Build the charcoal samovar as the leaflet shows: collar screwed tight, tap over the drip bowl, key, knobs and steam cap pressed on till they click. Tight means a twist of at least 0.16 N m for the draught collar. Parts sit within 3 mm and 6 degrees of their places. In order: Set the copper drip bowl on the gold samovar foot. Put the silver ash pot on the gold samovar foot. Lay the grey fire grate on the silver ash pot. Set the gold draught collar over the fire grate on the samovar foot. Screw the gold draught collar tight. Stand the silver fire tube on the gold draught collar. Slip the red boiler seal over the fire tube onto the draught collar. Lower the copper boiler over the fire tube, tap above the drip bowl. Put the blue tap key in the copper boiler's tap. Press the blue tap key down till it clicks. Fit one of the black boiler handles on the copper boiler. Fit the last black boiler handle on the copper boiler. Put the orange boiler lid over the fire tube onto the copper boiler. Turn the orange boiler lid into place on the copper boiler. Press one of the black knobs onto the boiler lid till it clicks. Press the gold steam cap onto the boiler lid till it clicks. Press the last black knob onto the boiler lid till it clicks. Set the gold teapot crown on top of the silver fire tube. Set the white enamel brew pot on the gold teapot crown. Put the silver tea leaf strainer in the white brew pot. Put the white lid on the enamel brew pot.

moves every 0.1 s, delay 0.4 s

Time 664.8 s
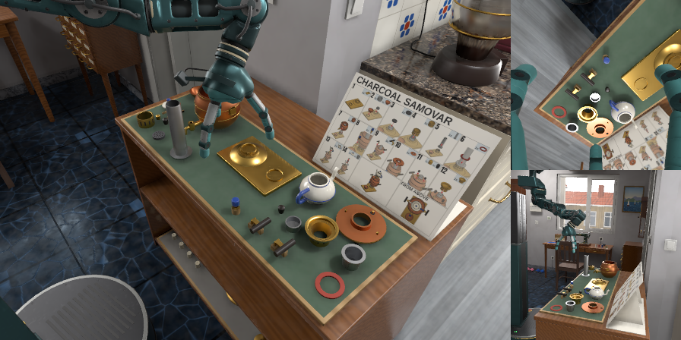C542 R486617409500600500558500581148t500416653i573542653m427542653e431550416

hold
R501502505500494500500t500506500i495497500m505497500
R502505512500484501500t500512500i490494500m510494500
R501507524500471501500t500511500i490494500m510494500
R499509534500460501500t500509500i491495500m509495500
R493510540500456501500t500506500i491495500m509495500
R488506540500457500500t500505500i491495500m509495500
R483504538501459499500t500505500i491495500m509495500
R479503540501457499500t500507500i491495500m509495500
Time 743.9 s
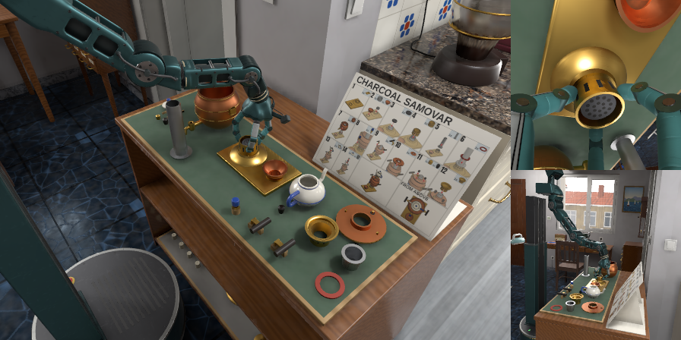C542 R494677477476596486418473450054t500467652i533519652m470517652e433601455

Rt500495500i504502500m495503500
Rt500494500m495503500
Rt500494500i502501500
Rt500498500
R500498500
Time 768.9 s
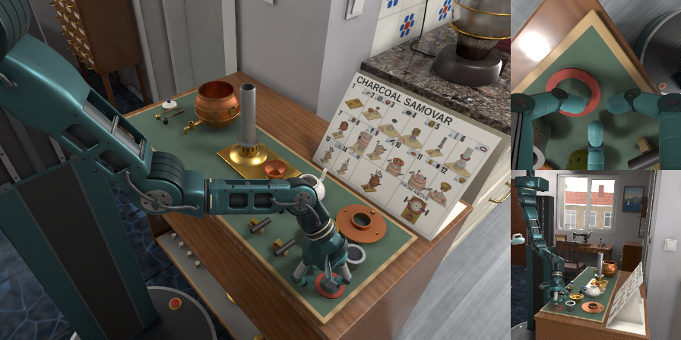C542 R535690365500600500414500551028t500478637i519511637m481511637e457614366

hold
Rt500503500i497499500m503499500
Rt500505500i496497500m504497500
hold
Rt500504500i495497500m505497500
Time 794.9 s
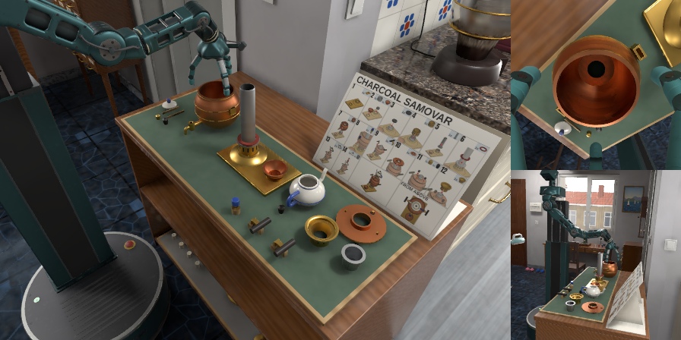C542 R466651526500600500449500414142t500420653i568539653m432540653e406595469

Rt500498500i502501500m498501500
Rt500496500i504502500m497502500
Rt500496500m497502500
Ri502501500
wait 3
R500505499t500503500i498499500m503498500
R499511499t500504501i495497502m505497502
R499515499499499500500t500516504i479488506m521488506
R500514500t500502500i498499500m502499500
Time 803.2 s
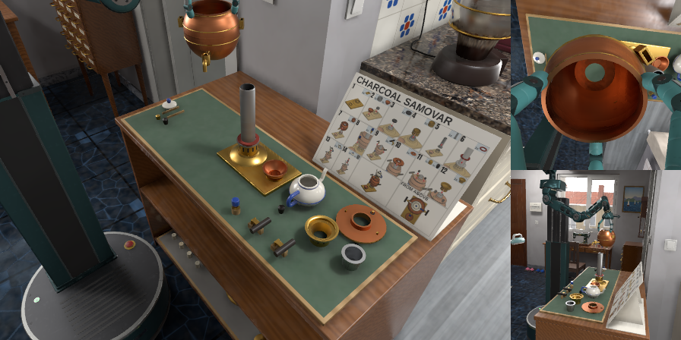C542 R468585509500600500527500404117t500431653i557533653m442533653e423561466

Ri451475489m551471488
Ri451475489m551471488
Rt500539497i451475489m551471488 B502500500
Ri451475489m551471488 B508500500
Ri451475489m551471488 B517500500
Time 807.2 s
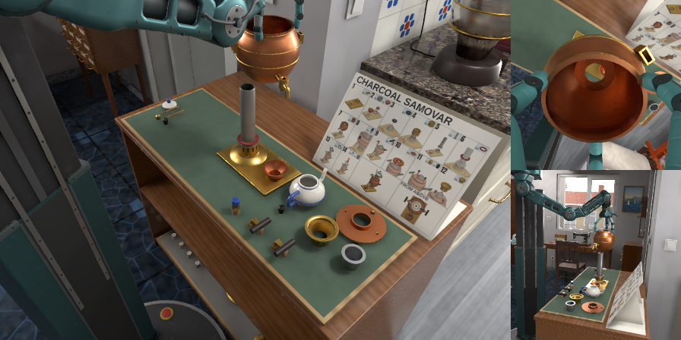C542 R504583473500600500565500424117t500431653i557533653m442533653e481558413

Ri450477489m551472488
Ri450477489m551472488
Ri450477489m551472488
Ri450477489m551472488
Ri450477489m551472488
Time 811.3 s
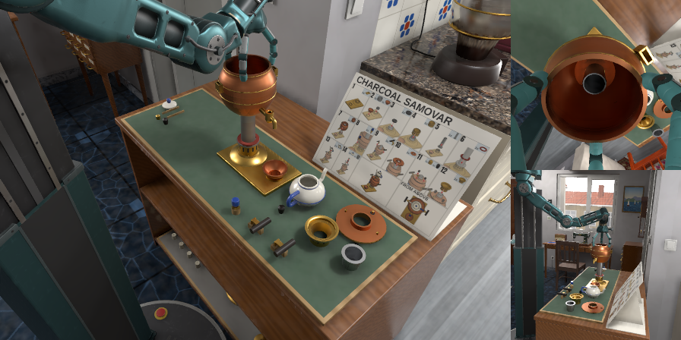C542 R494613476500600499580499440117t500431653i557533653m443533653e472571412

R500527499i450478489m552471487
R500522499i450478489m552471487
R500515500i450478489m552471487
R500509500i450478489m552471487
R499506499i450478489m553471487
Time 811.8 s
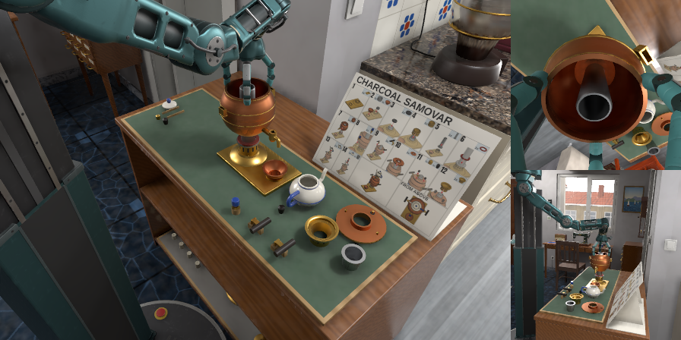C542 R494630476500600499585499448117t500431653i557533653m443533653e472572412

R499503499i450478489m553471487
R500501499i450478489m553471487
R500499500500499500500i450478489m552471487
Ri450478489m553471487
Ri450478489m553471487
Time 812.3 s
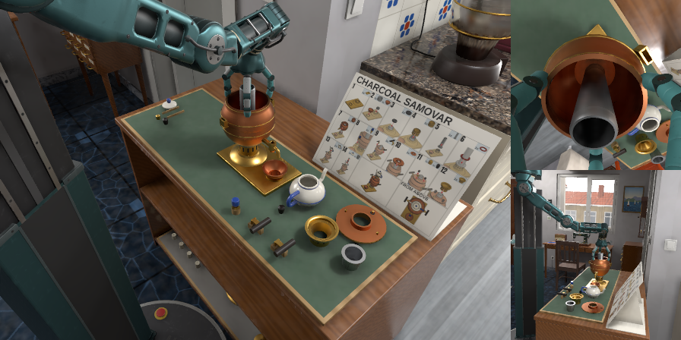C542 R494638476501600499585499448117t500431653i557533653m443533653e472571413

Ri450478489m553471487
R499497500i450478489m552471487
Ri450478489m552471487
R499497501i450478489m553471487
R500498501i450478489m553471487
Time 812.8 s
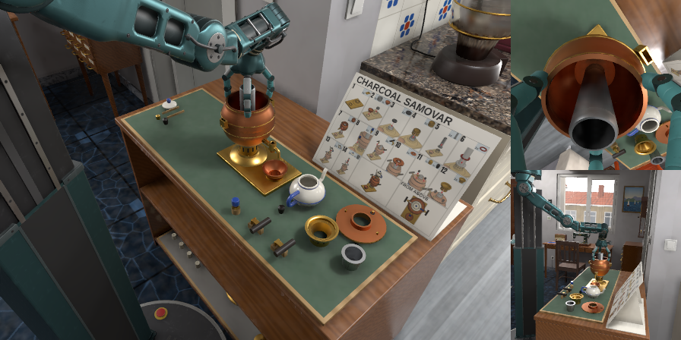C542 R494638476500600499586499449117t500431653i557533653m443533653e472570413

R500499501i450478489m553471487
R500499500i450478489m552471487
Ri450478489m552471487
Ri450478489m552471487
Ri450478489m553471487
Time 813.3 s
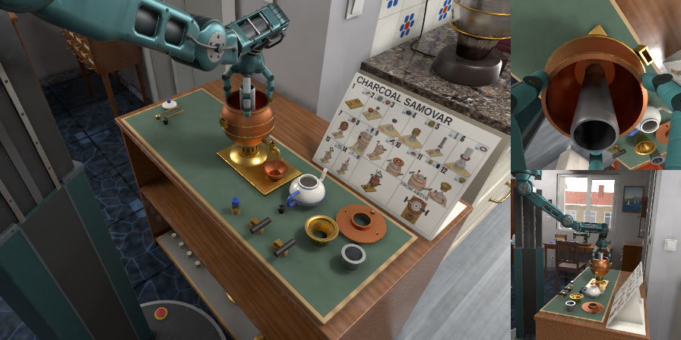C542 R494638476501600499586499449117t500431653i557533653m443533653e472570413

Ri450478489m553471487
R500501500t500523501i469486498m533482497
Rt500504501i495498501m506497501
Rt500499500i501500500m499500500
Rt500499500i501501500m499501500
Rt500499500i501501500m499501500
Rt500498500i502501500m499501500
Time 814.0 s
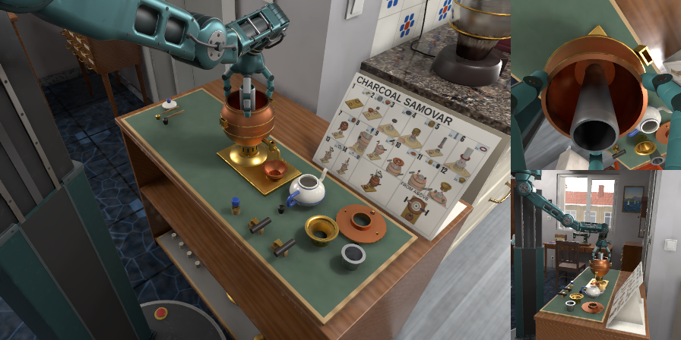C542 R494638476500600500586499449118t500431653i557533653m442533653e473570413

Rt500493499i506504500m494503500
Rt500493499i507504500m491505500
Rt500496500m494503500
Ri503502500m498501500
Rt500501500
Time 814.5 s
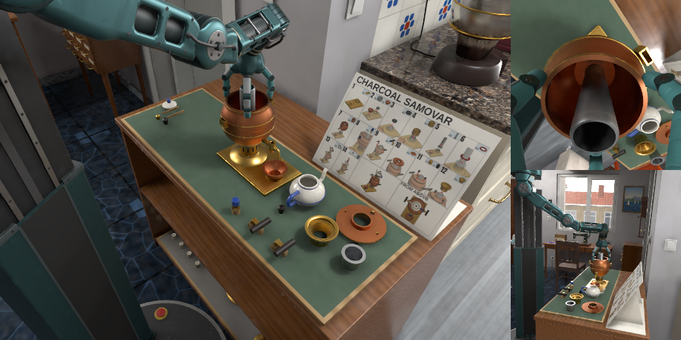C542 R494639476501600500586499449125t500427653i560535653m439535652e473569414

hold
R500497499
R500492500
R500488500
R500489500
R499492499
hold
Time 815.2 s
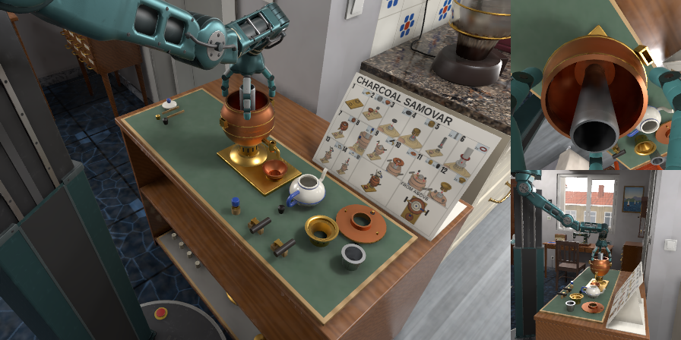C542 R494638476501600499586499449138t500423652i567539653m432539652e472570413

R500499500
hold
hold
hold
hold
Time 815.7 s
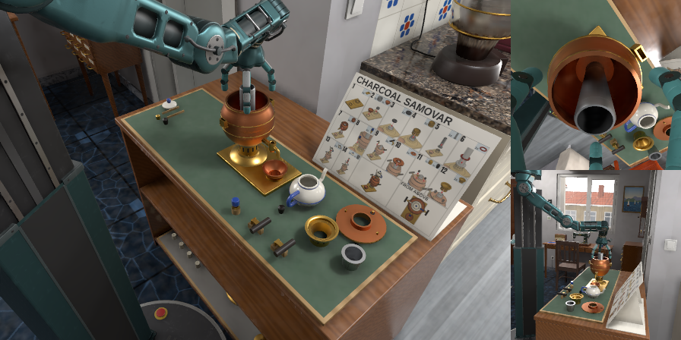C542 R494634476501600500586499449138t500423652i567539653m432539652e472571413

hold
R501500501
hold
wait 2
R498496494501502500500t500505500i497498500m504498500
R495494487502505500500t500510500i492495500m509495500
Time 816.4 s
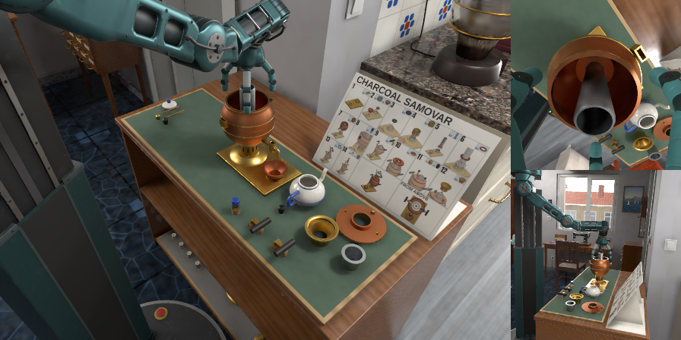C542 R494634476501600499586499449138t500423652i567539653m432539652e472570413

R491494475501510500500t500511500i490494500m510494500
R488494466501514500500t500508500i491495500m510494500
R486499458500517501500t500505500i491495500m510494500
R485509451499522501500t500504500i490494500m511494500
R487520448499528501500t500505500i491495500m510494500
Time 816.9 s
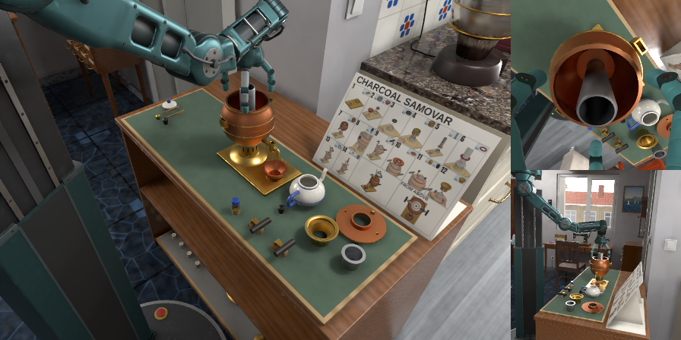C542 R493632473501600501583500444125t500430652i562536653m438536652e470576409

R492531451499531501500t500507500i490494500m510494500
R496538456499532501500t500508500i490494500m510494500
R499542461499533500500t500509500i490494500m510494500
R500545462499534500500t500508500i490494500m510494500
R501546463499533500500t500509500i489494500m510494500
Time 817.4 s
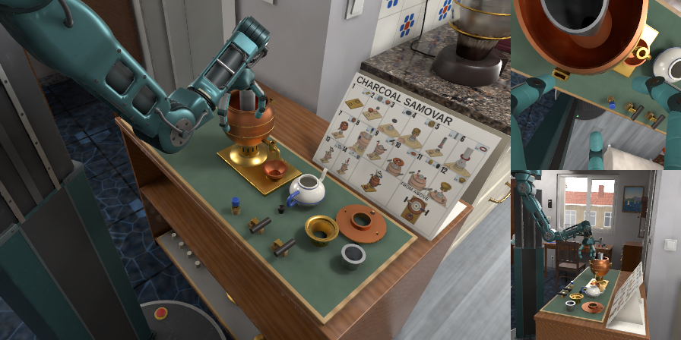C542 R486637449500600502554501416097t500439652i548528653m453527652e458597387

R501543465499531499500t500512500i489494500m510494500
R501538469500528499500t500512500i489494500m510494500
R501530476500522499500t500512500i494496500m506497500
R500521484500515499500t500512500i495497500m505497500
R500513490500509499500t500512500i496498500m503498500
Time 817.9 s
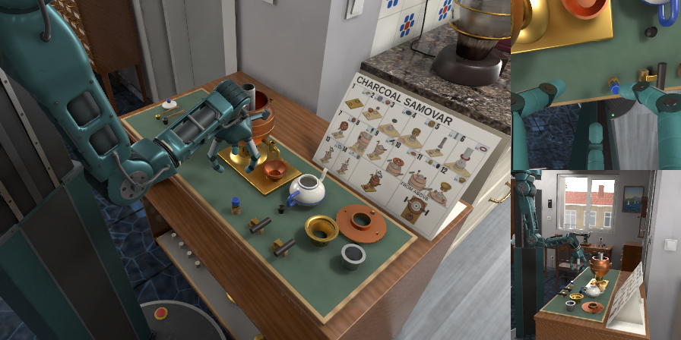C542 R486660428499600500495500400065t500452652i533519653m468518653e442606364

Rt500503499i494496498m506497498
Rt500512495i481489491m519489491
Rt500503500i499500500m501500500
Rt500510498i491495496m508495497
R500505500t500497503i509505504m491505505
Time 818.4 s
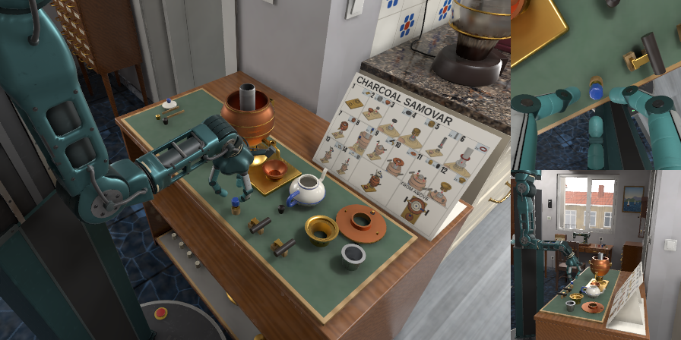C542 R486672418500600500464500407038t500471652i523513653m477513653e433607355

R500515500m493504503
R500521500499500501500
R500520500
R500514501
hold
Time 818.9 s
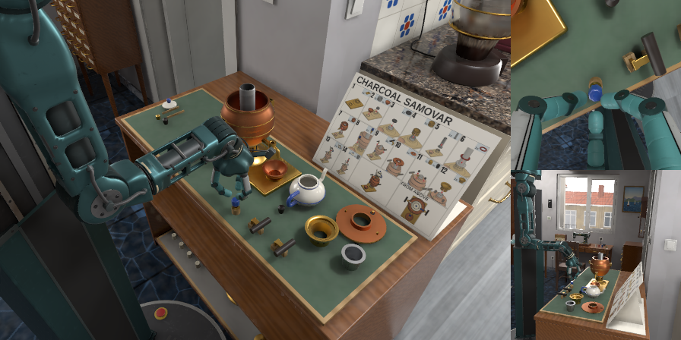C542 R486674418500600500465500406023t500478651i516509650m484509651e433607355

R500501500
hold
hold
Rt500506500i496498500m505497500
hold
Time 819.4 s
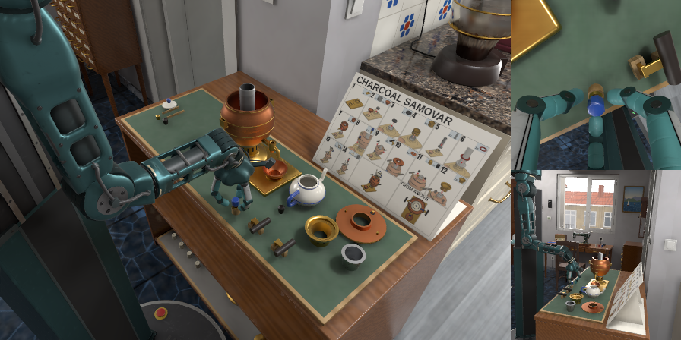C542 R486681418499600499465499406034t500474653i521512652m478513653e435607356

Rt500506500i496498500
Rt500506500i496498500m505497500
Rt500506500i496498500m505497500
Rt500506500i496498500m505497500
Rt500502499i499499500m502499499
Rt500508495i490494494m511494493
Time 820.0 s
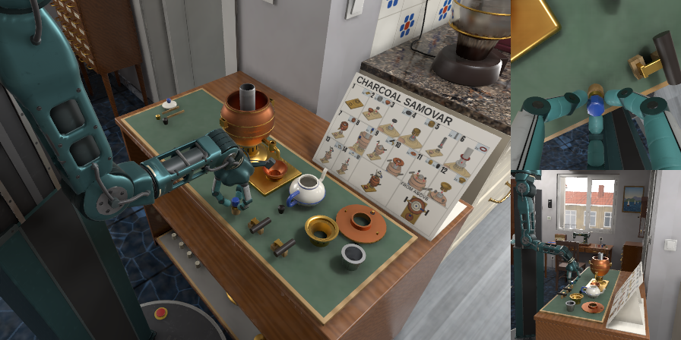C542 R486681418500600499465499406024t500480653i518510652m482510653e435607356

Rt500516490i480489487m521488486
Rt500522487i474485481m527484480
Ri475486483m526485482
Rt500519490i478487486m524486484
R500495500t500514493i483490490m519489489
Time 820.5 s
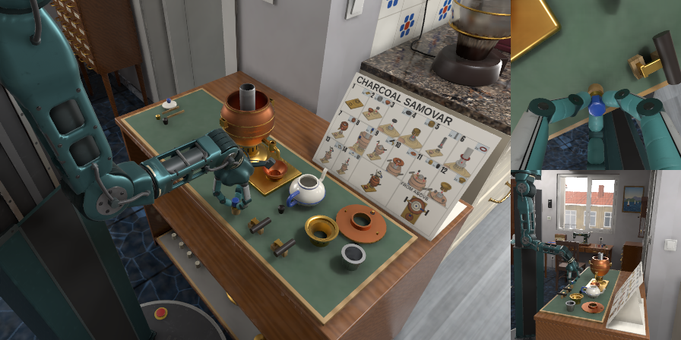C542 R486681418500600499465499406017t500484652i515509652m485508652e435607356

R500485500
R500479500
R500478500
R500484500
R500492500500500500500
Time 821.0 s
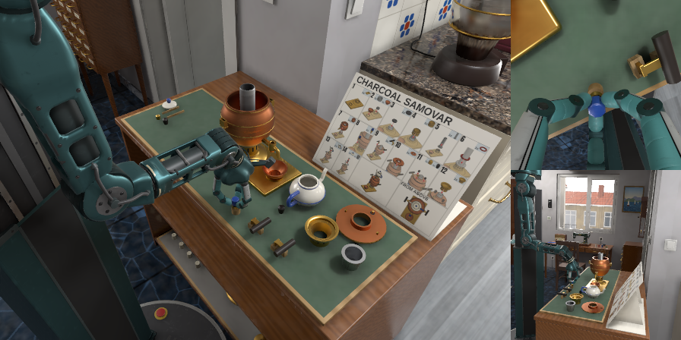C542 R486680418500600499465499406015t500485652i514508651m486508652e435607356

hold
hold
R505494507
R510486515
R517477525
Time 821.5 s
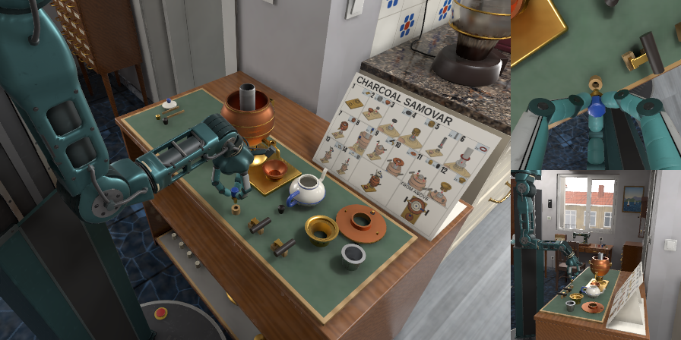C542 R486671418500600500465500406015t500485652i514508651m486508652e434607355

R522471532500501500500
R526467536
R526465537499501500500
R526465538
R525468538
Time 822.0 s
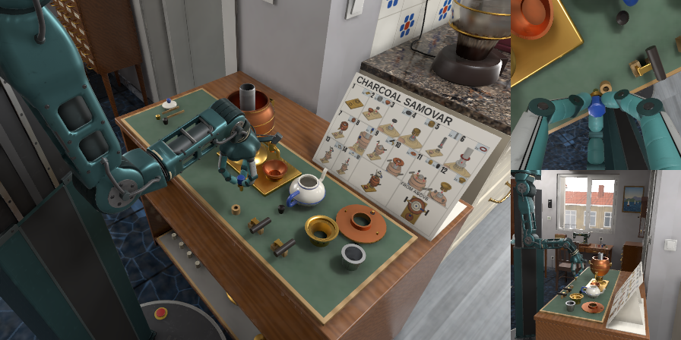C542 R491664426500600500464500407015t500485652i514508651m486508652e438607360

R524477534500501500500
R521486530
R516494522t500515492i481490489m521488487
R510499514t500517491i479488487m523487485
R505501507t500516492i481489489m521488487
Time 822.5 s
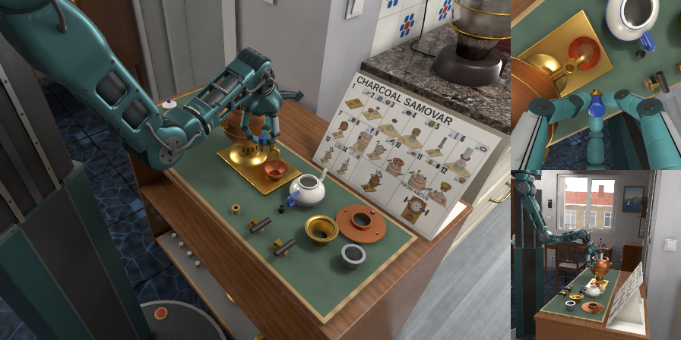C542 R505647446500600499463499407015t500485652i514508651m486508652e455601379

Rt500514493i483491490m519489488
Ri483491490
Ri482490490
R500501500500500499500
R500505500
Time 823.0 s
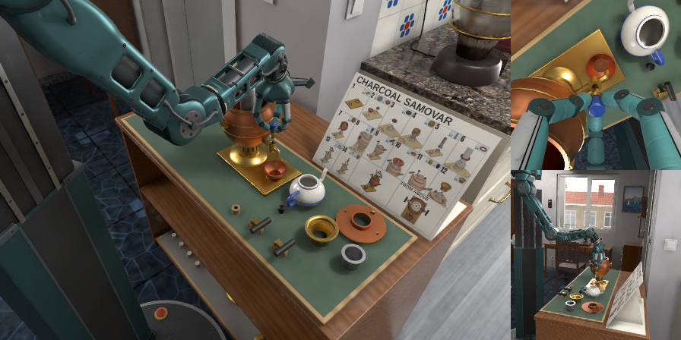C542 R511645455499600498462498407015t500485652i514508651m486508652e462594389

R499510500
R499512500
R500510500
R500506500
hold
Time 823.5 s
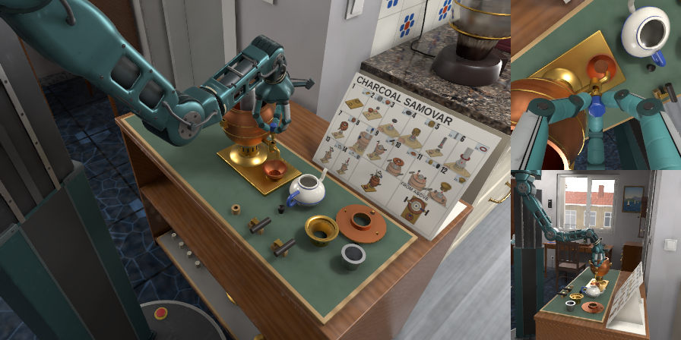C542 R511647455500600499462499407016t500485652i515508652m486508652e462594389

hold
hold
Rt500507497i491495496m510494495
R500499500t500501500i499500500m501500500
Rt500499500i501500500m499500500
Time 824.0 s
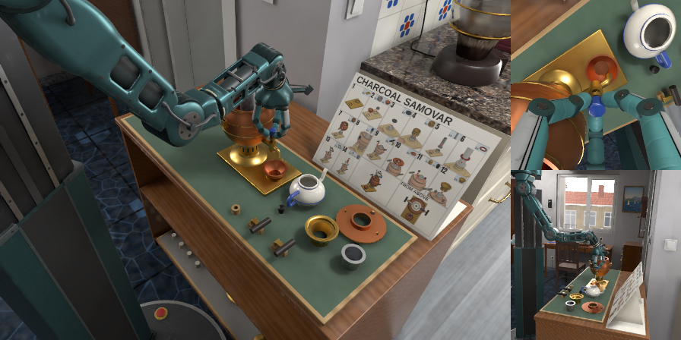C542 R511650455500600499462499407016t500485652i515508652m486508652e462595389

Rt500499500i501501500m499501500
Rt500498499i501501499m499501499
Rt500497499i502501499m498501499
Rt500490500i508504500m492504500
Rt500486500i512507500m488507500
Rt500483501i516509501m485509501
Rt500482500i517510500m484509500
Rt500482500i517510500m484509500
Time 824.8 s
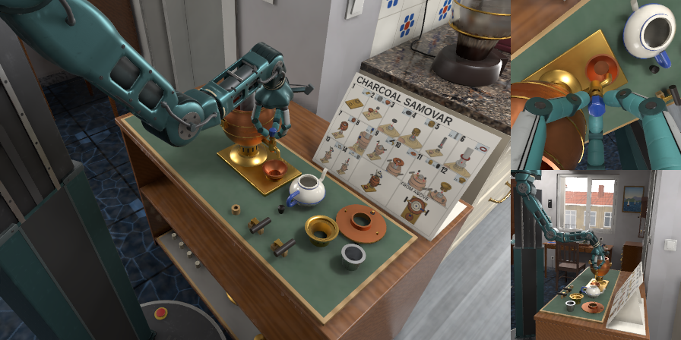C542 R511650455500600499462499407021t500482652i517510652m483510652e462595389

Rt500482500i517510500m484509500
Rt500484500i514508500m486508500
Rt500490500i508505500
hold
hold
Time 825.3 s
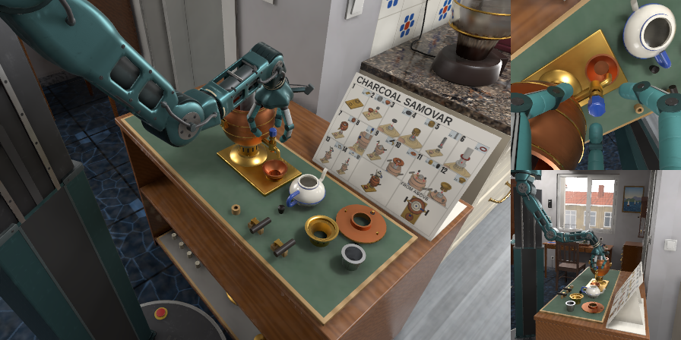C542 R511650455500600499462499407068t500457652i537522652m464521653e462595389

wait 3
R500499500
R500494500
R500484500
R501480498503497499500
R502481496506492497500
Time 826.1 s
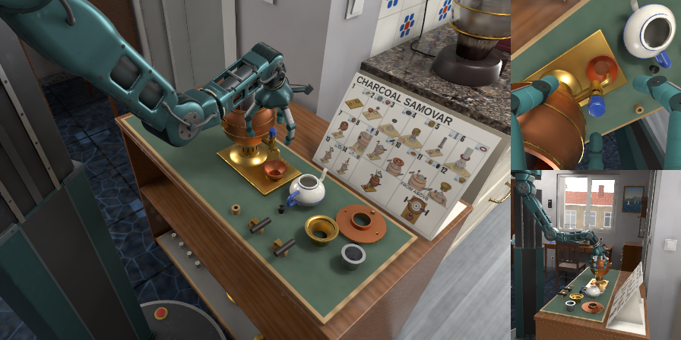C542 R511650455500600499462499407099t500442652i550529652m450529653e462595389

R502489492510485495500
R504496488516477491500
R505502485519471488500
R506504485518469485500
R505506487517469482500
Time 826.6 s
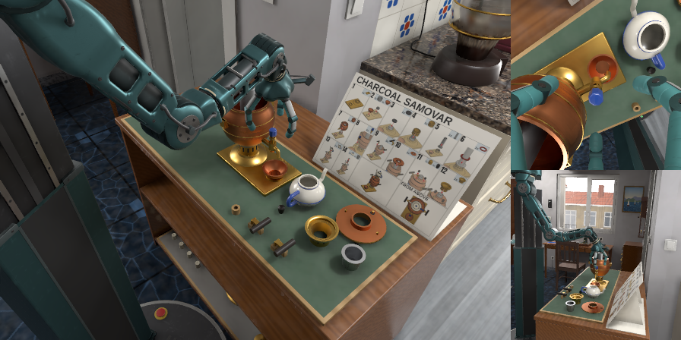C542 R512643454502600503468504405099t500442652i550529652m450529653e461596387

R504508488515468479500
R504509489514468476500
R503509490513469472500
R502511491512470469500
R501511493510471466500
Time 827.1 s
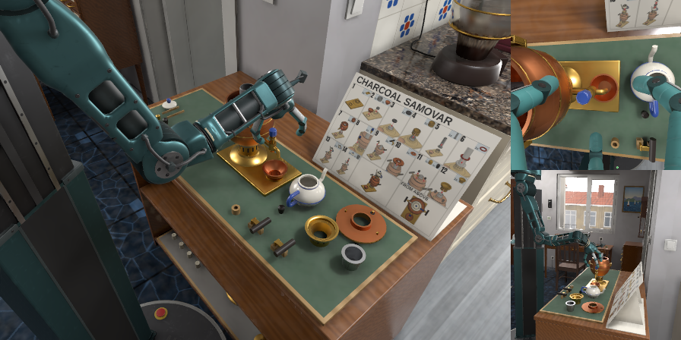C542 R514643448515591538522534409099t500442652i550529652m450529653e456602372

R500512494509473463500
R499513495508475461500
R498514496507478459500
R498513498507481457500
R497514498507484455500
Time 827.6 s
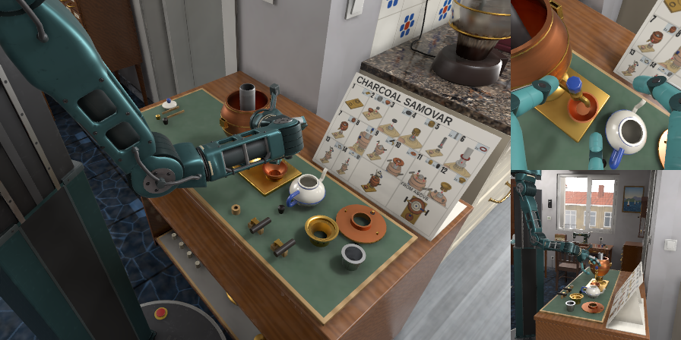C542 R516647444528567569582522446099t500442652i550529652m450529653e456604366

R496514499506487454500
R496512499505491457500
R496511500505495463500
R497509500503497472500
R498505501502499481500
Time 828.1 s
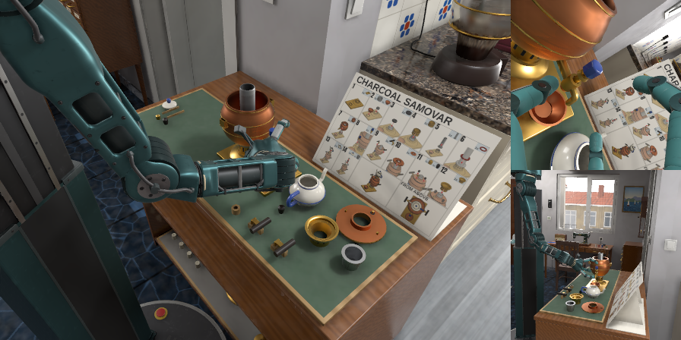C542 R515654443535530589588456480099t500442652i550529652m450529653e454604364

R499502501501500490500
hold
R500500500500500499500
hold
hold
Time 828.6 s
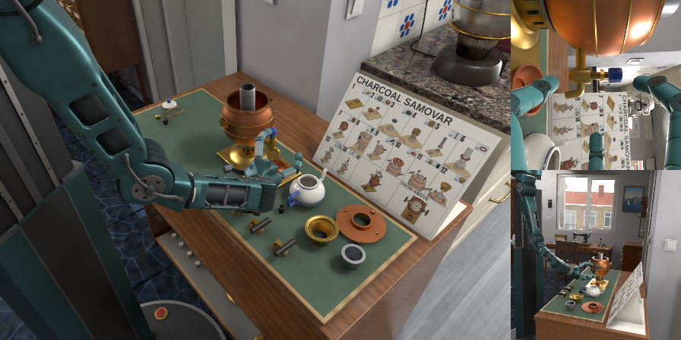C542 R513658443536501593549415482099t500442652i550529652m450529653e452605363

hold
R503500507
R505499514
R507499517
R507499516
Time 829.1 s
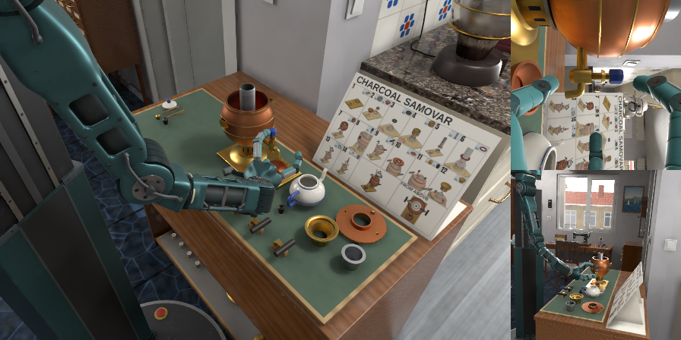C542 R513658443536500593546413482099t500442652i550529652m450529653e452605363

R506499513
R503500509
R502500504
R500500501
hold
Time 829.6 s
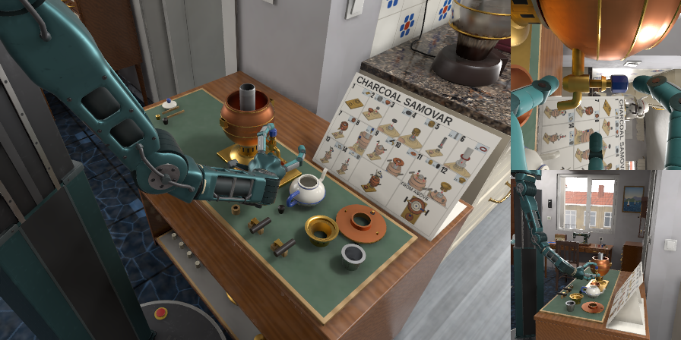C542 R516658450536500593546413482099t500442652i550529652m450529653e457603367

hold
Rt500503500i497498500m502499500
Rt500509500i492496500m507496500
Rt500512500i489494500m510494500
Rt500511500i489494500m510494500
Rt500498500i498499500m510494500
Ri501501500m510494500
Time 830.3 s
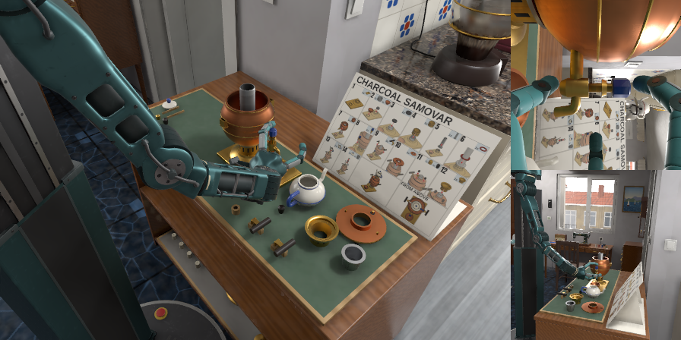C542 R517658452536500593546413482099t500442652i550529652m450529653e459602369

Rt500503499i496498499m503498499
Rt500517497i481489496m514492495
Rt500530493i465480488m527484487
Rt500539488i457475479m536479479
Ri462478481m526485485
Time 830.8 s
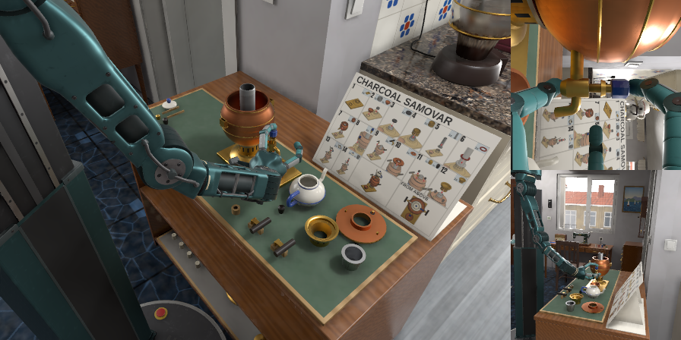C542 R517658452536500593546413482079t500448653i543525653m464521653e459602369

Rt500540486i461477479m516491492
R502497498501500501500m503498502
Rt500537487m499500505
Ri460477478m498501504
Rt500535487i461477479m499501501
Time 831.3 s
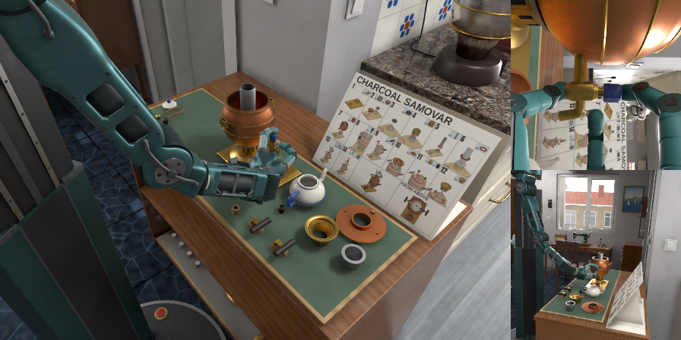C542 R517659452536500593546413483039t500457651i532519651m498501635e459602369

Rt500533488i463478480m499501500
Rt500532489i465479482m498501501
Rt500531490i465479483m497502502
Ri465479483
Rt500532489i464478482m499500500
Rt500533488i464478481m501499499
Ri464478481
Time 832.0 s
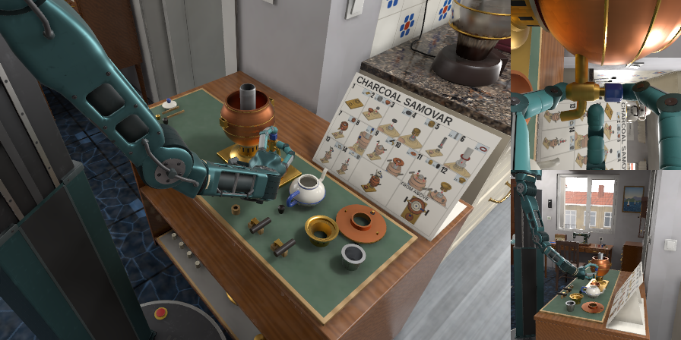C542 R516659452536501593546413483037t500458651i533519651m500500639e459602369

Ri464478481
Rt500533489
Ri464478481
Ri464478481
Ri464478481
Ri464478482
Ri465478482m500500501
Rt500532489i465478482m499500501
Ri465478482
Ri465479482
Rt500531490i466479483m499501500
Ri466479483
Ri466479483
Ri466479483
Rt500532489i465478482m501500500
Ri465478482
Ri465478482
Ri465478482
Ri465478482
Ri465478482
Ri466478482
Ri466478482
Ri466478482
Ri466478483
Ri466478483
Ri466478483
Ri466478482
Ri466478483
R502498499i466478483
R502499499i466478483
R501500499i466478483
R500500499i466478483
R500500500i466478483
R500501500t500531489i466478483m499500500
R499501500i467478483
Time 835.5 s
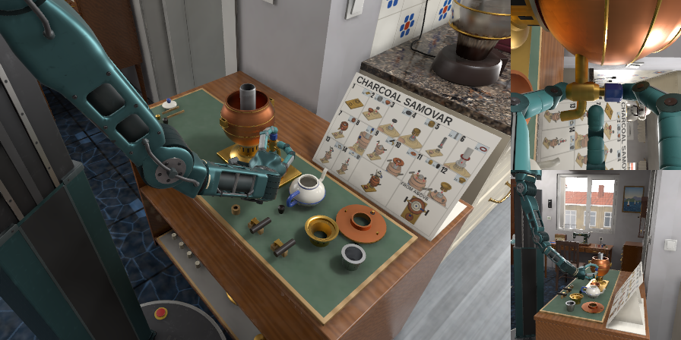C542 R516659452536500593546413483038t500458652i533519651m499501639e459602369

Rt500530490i467478484m499501501
Ri467478484
Ri467478484
Ri467478483
Ri467478484
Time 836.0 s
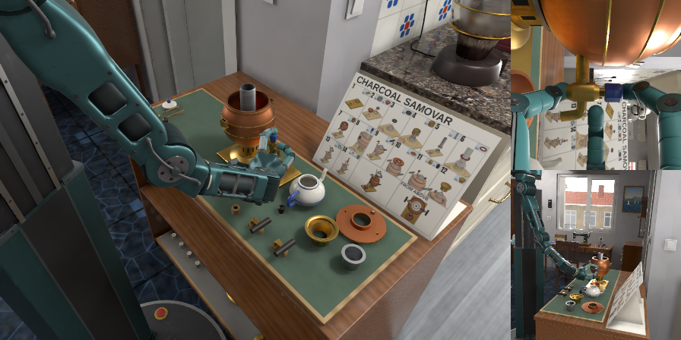C542 R516660452536500593546413482038t500458652i533519651m499501639e460601370

R499500500t500529490i468479484m499501500
Rt500529491i468479485
Rt500528491i468479485
Ri468479484
Rt500515496i483488494
Rt500499500i499500500
Ri501500500
Rt500499500i501500500m499501500
Rt500499500i501500500m498501501
Rt500498500i501501500m497502501
Rt500491500i507504500m483510507
Rt500484500i514508500m469518510
Rm464521510
Rt500493500i507504500m472516505
Rt500501500i501501500m483510502
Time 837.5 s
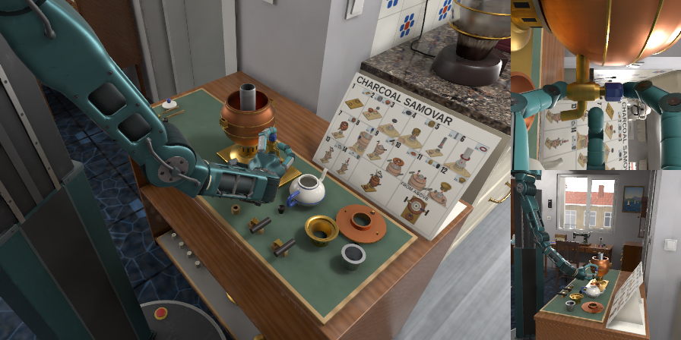C542 R516660452536500593547413482045t500455652i536521652m495503641e460601370

Rt500504500
R498500493m496502500
R493500481m498501500
R490500475
R490500476
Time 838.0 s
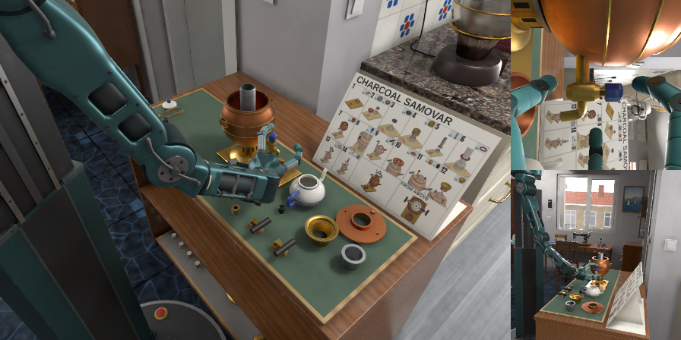C542 R516660452536500593547413482094t500441652i549528652m457525652e460601370

R494499484
hold
R500500500
hold
R500500500
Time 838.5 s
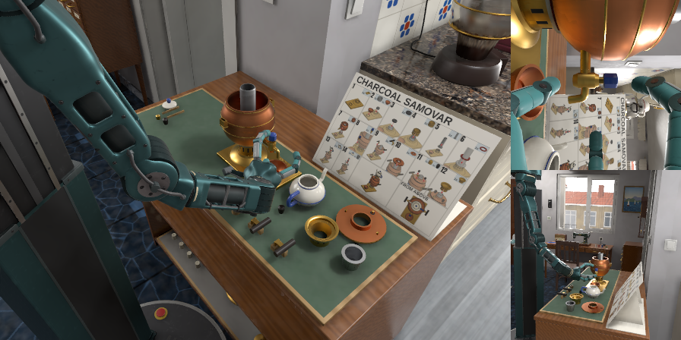C542 R513660443536500593547414482094t500444652i548528652m453527652e453604364

R499500497499500505500t500506500i495497500m505497500
R498501493497500513500t500512500i490494500m510494500
R497503488496502524500t500513500i489494500m510494500
R496505483494505536500t500512500i490494500m510494500
R495506481492508543500t500511500i490494500m510494500
